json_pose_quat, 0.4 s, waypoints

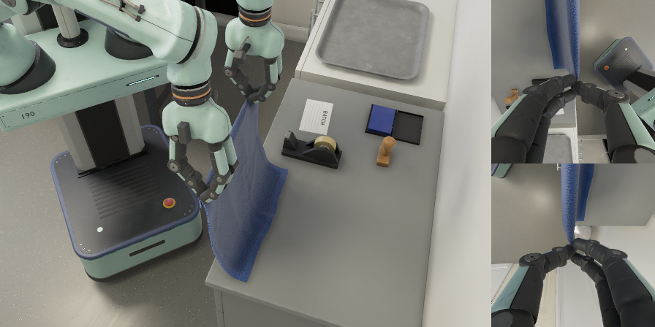R 739 101 416, 28 -6 -96, 69 70 16, 0, tips 0 -9 176, 15 9 178, -15 6 179. L 546 294 413, 0 0 -100, -70 -71 0, 0, tips 0 12 177, 15 -4 178, -15 -6 178. Camera 1215 -55 1094, -56 28 -78, 44 90 0
{"right": {"position": [0.739, 0.101, 0.416], "rotation": [0.142, 0.385, 0.912, 0.027], "gripper": 0.000, "thumb": [0.000, -0.009, 0.176], "index": [0.015, 0.009, 0.178], "middle": [-0.015, 0.006, 0.179]}, "left": {"position": [0.546, 0.294, 0.413], "rotation": [0.001, -0.925, 0.381, -0.002], "gripper": 0.000, "thumb": [0.000, 0.012, 0.177], "index": [0.015, -0.004, 0.178], "middle": [-0.015, -0.006, 0.178]}}

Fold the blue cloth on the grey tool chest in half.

{"right": {"position": [0.714, 0.076, 0.471], "rotation": [0.147, 0.385, 0.911, 0.035], "thumb": [0.000, 0.022, 0.158], "index": [0.015, -0.016, 0.166], "middle": [-0.015, -0.021, 0.164]}, "left": {"position": [0.521, 0.269, 0.467], "rotation": [0.000, -0.925, 0.381, 0.001], "thumb": [0.000, -0.021, 0.157], "index": [0.015, 0.019, 0.164], "middle": [-0.015, 0.019, 0.164]}}
